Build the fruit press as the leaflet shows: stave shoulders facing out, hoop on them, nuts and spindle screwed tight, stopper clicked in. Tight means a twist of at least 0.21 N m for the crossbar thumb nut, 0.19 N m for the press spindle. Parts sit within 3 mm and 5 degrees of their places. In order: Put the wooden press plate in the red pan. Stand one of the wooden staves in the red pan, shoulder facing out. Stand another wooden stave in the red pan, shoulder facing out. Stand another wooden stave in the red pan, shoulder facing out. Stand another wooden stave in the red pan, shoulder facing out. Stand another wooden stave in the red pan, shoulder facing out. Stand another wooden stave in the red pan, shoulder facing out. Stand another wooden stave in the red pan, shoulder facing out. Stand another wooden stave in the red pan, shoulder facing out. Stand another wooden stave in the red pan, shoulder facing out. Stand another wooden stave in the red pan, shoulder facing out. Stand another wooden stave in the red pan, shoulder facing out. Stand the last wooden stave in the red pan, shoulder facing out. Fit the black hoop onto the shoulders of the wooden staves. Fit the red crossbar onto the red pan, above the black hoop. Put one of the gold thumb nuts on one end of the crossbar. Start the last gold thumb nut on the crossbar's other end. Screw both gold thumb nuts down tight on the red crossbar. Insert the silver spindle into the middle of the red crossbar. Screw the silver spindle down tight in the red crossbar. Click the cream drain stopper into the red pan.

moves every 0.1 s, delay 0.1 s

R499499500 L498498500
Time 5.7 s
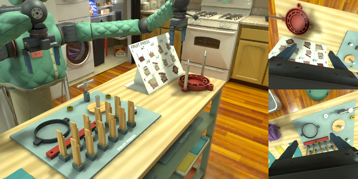C527 R409585464499600501563500577110e311585411 L558584556501600500436501423110e519581664

R498497500 L499496500
R498492501e503496500 L499492500e501494494
R499485501e503489500 L498485501e502487493
R499478501e503482500 L498478501e502480493
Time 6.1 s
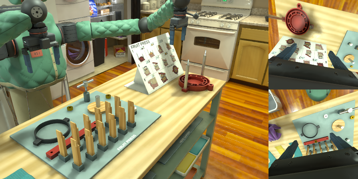C527 R410582464499600501563500577110e311582411 L558581556500600500436500423110e519578664

R498474500e503477500 L498473501e501477493
R498470500e505477500 L498469500e501476491
R499472500e506480500 L499471500e502478490
R499474500e506480500 L499474500e502478491
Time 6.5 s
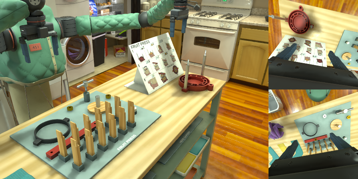C527 R409571464499600501563500577110e311572411 L558570556500600500436500423110e519568663

R499476500e504480500 L499476500e501479493
R499478501e503482500 L498478500e502480492
R498477501e504482500 L498476501e502480492
R498476500e504480500 L499475501e501479493
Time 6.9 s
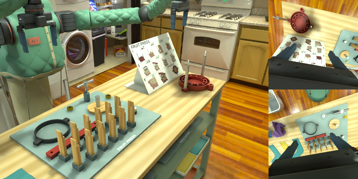C527 R409562464499600501563500577110e311563411 L558561556500600500436500423110e519559663

R499477500e504481500 L499476500e501479493
R499478500e504482500 L498478500e502480492
R499478501e504481500 L498477500e502479492
R498478501e503480500 L499477500e501479493
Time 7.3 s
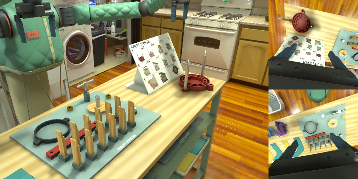C527 R410553464499600501563500577110e311554411 L558552556500600500436500423110e519550663

R498481501e502483500 L498480500e501482494
R498487500e502490499 L498487501e501488494
Re503495500
hold
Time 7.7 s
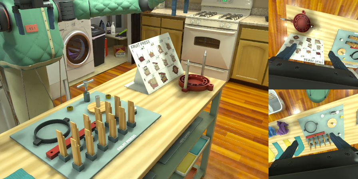C527 R409548464499600501563500577110e311548411 L558546556500600500436500423110e519544664

hold
hold
hold
hold
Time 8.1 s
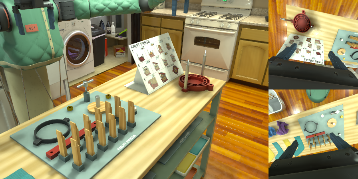C527 R410548464499600501563500577110e311548411 L558547556500600500436500423110e519544664

B500504500
B500511500
B501519500
B501525500
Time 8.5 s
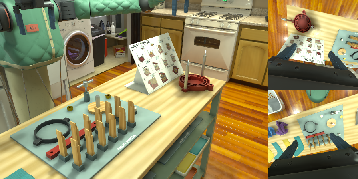C527 R411548466499600501563500577110e313548414 L560546558501600501436501423110e521544667

B501532500
B501538500
B502544500
B502549500
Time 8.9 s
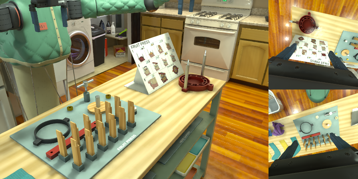C527 R422548478499600501563500577110e324548425 L571547571500600500436501423110e531544679

B502555500
B502557501
B502561501
B502562501
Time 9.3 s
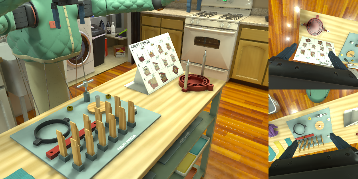C527 R438548496499600501563500577110e339548443 L586547588500600500436501423110e547544696

B502563500
B502562500
B502563501
B502559501
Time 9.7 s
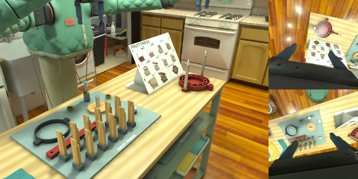C527 R455548516499600501563500578110e356548463 L604547609500600500436500423110e564544716

B502556500
B502554500
B502549500
B502542500
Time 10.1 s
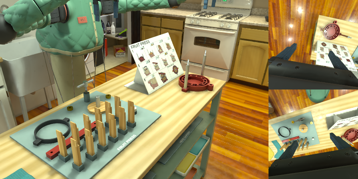C527 R470548533499600500563500577110e371548479 L618547625500600500436500423110e578544732

B501538501
B501530501
B501523500
B500516500
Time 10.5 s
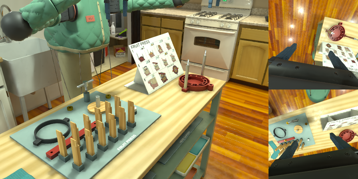C527 R479548543499600500563500578110e379548489 L627547636500600500436500423110e587544742

B500509500
hold
hold
hold
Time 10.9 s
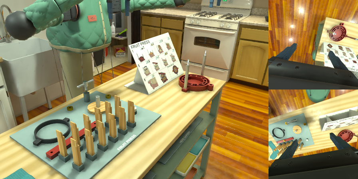C527 R480548544499600501563500578110e381548491 L628546637500600500436500423110e588544744

hold
hold
hold
hold
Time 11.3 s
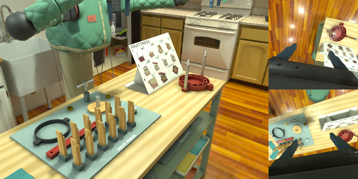C527 R480548544499600501563500578110e382548491 L628547637500600500436500423110e588544745

hold
hold
R498500499
R498503496500502500500
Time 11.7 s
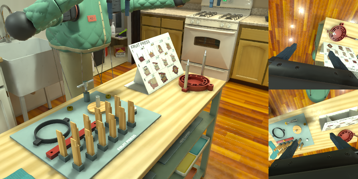C527 R480548544499600501563500578110e381548491 L628547637500600500436500423110e588544744

R497510490501505500500
R496517482501508500500e485508500
R494524474501511499500e477507501
R492531467501514499500e469509501
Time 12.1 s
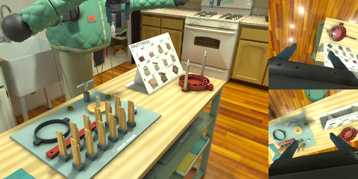C527 R479555537499600502571499570110e374550491 L628547637500600500436500423110e588544744

R488537462502516499500e465512503
R484541459501517499500e461511504
R480543457500518500500e461510506
R476546456500518500500e461509508
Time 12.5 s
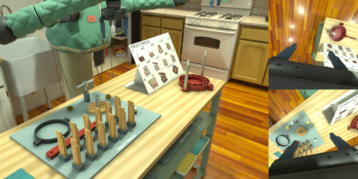C527 R474572521500600504586498551110e356554492 L628547637500600500436500423110e588545744

R473544457499517500500e461508509 Le501500493
R470544460499516500500e462507510
R469540464498515501500e469507509
R472532470498513501500e475501508
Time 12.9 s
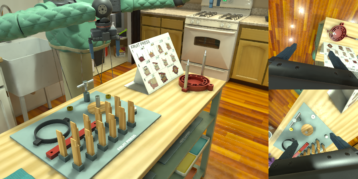C527 R463590504500600503595499530110e338555497 L628546637501600500436500423110e588543745

R475528477498510501500
R483517483499507500500
R488510491499504500500
R495504497
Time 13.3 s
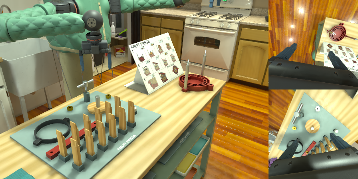C527 R455600496500600501598500519110e330556500 L628546637500600500436501423110e588545744

hold
hold
hold
hold
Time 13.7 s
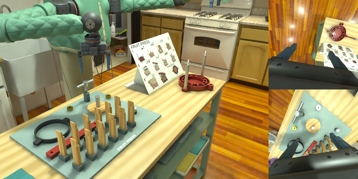C527 R455600496500600501598500519110e329556500 L628546636500600500436501423110e588545744

hold
R499497502
R499496503
hold
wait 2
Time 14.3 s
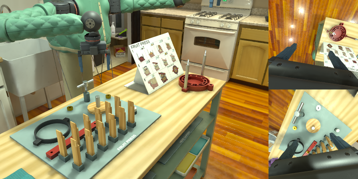C527 R454599496500600501598500519110e329556500 L628546637500600500436501423110e588545744

R500505501500501500460 L503506507500495500500e499494503
R500514501500501500460 L506515513500489500500e497491513
R499531502500500500460 L511524521500482500500e494486523
R499545502500500500464 L514531525500477500500e493488526
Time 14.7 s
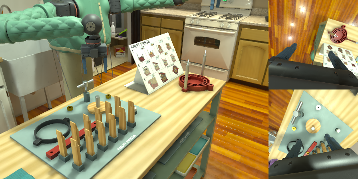C527 R455606496500600501598500518062e329558500 L630552640500600501448501415110e587541751

R499553501 L516534528500474500500e494496523
R500548500 L513531524499476500500e496507517
R500539501 L511524519499482500500e498510510
R500527501 L507516513500488500500
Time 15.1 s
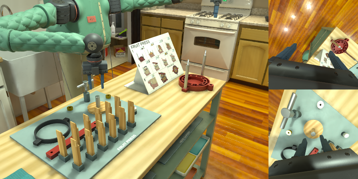C527 R455626496499600501598500518044e329562500 L636566650500600500479500402110e584541761

R499513501 L503507507500494499500
hold
hold
L498498501500500500500
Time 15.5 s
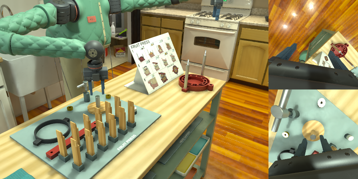C527 R454630496500600501598500518044e329563500 L637568652501600501484501401110e583542763

hold
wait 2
L499498501
R499499500
hold
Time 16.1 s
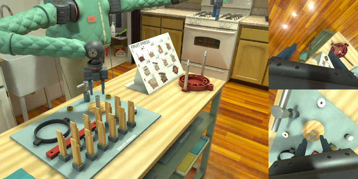C527 R455630496500600501598500518044e329563500 L637568652501600501484501401110e583542763

L499498501
hold
hold
R500507502
R500515502
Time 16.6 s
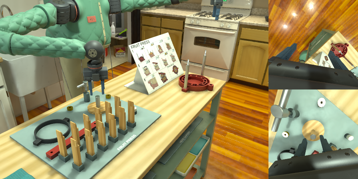C527 R455631496500600501598500518044e329563500 L637567652501600501484501401110e583542763

R499518501
R499515500
R499509501
hold
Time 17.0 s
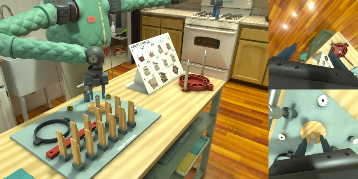C527 R455638496500600501598500518044e330565500 L637567651501600501484501401110e583542763

R499499501
hold
R499498501500500500460
R499499501500500500460
R499499500500500500460
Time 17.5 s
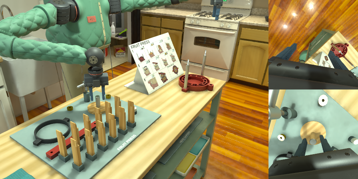C527 R455638496500600501598500518038e330565500 L637567652501600501484501401110e583542763

R500499500500500500473
hold
hold
R499496501
R501486502500501500500
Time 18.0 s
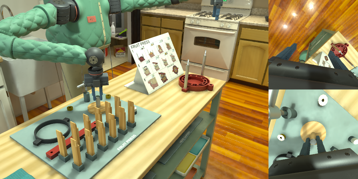C527 R455638496500600501598500518021e330565500 L637567652501600501484501401110e583542763

R505473504500503500500
R517461511500508499500 L499498502
R529455518500514500500e532497488
R541457524500519500500e548496484
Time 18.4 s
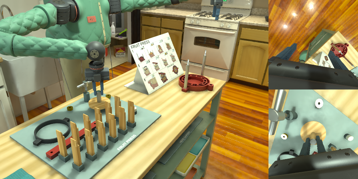C527 R459627499500600502599500510021e335564498 L637567652501600501484501401110e583542763

R548463527499522500500e556500484
R552469529500524500500e561503485
R551473529500524500500e564503488
R552476530500525499500e566503490
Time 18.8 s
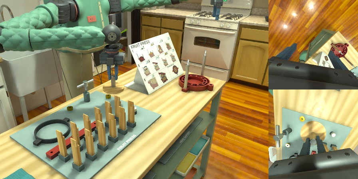C527 R479613510500600501598500478021e357563493 L637568652501600501484501401110e583542763

R553476530500526499500e568501493
R553478531500526500500e568498495
R553477530500525500500
R554477530500525499500
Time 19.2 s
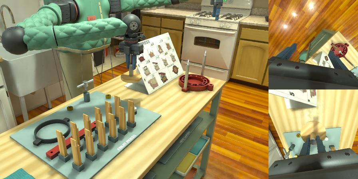C527 R502604523500600501583501445021e383562491 L637567652501600501484501401110e583542763

R555477529500526499500
R554477529499526499500
R553478530499526500500
R553478531500526500500
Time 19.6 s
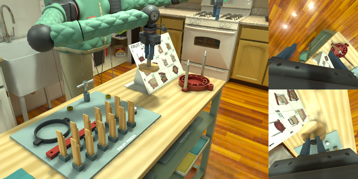C527 R526595535501600500558500418021e410559494 L637568652501600501484501401110e583542763

R553478531500526499500
R552478530500525499500
R553478530500525499500
R554477530500526499500e563486528
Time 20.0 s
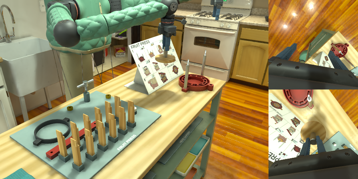C527 R549587548501600501524500403021e435555503 L637568652501600501484501401110e583542763

R552478529500525499500
R552478529500525499500
R551481529500526500500
R553486530499526500500
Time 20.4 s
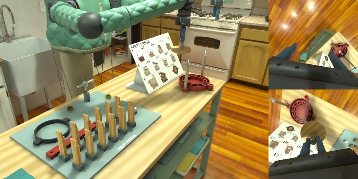C527 R572579560501600500488500401021e457548515 L637568652501600501484501401110e583542763

R553495530499526499500
R544515525500522499500
R532536518500517499500
R516553509500509499500
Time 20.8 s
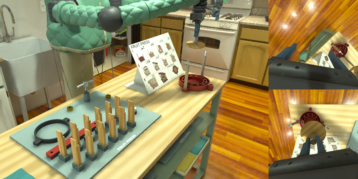C527 R592581571500600500455500411021e474549529 L637568652501600500484501401110e583542763

R503559502
R497564498
R497563499
R498560501
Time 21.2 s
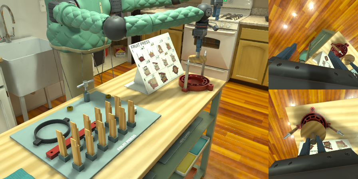C527 R595606573501600500451500413021e474562530 L637567652501600501484501401110e583542763

R498557501
R498544500
R498529499
R498512499
